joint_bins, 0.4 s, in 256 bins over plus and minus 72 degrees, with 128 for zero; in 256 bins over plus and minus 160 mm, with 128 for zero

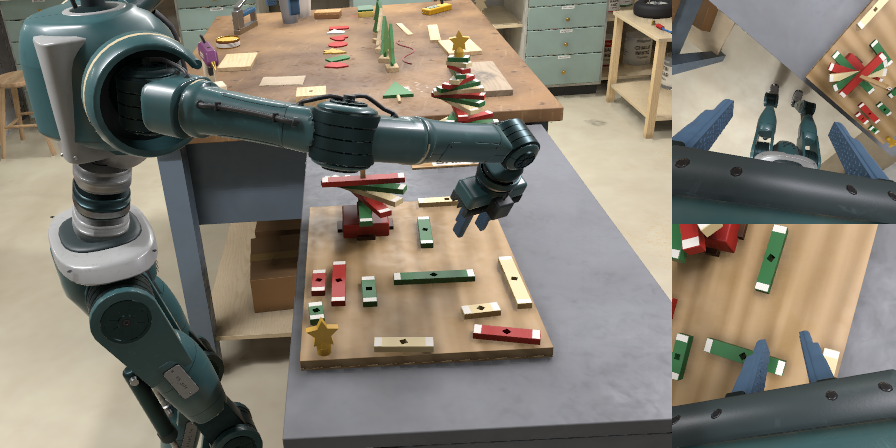R joints 84 55 -102 62 -55 73 -92, 527 -358 103, -1 48 -88, 100 1 -1, 36. L joints 114 30 -75 95 -66 113 -107, 401 112 429, 0 0 -100, 0 -100 0, 110. Torso joints 459. Base. Camera -139 -1273 708, 36 81 -47, 90 -44 -7

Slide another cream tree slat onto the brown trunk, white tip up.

122 129 129 114 129 119 138 83 128 128 128 128 128 128 128 255 128 128 128 128
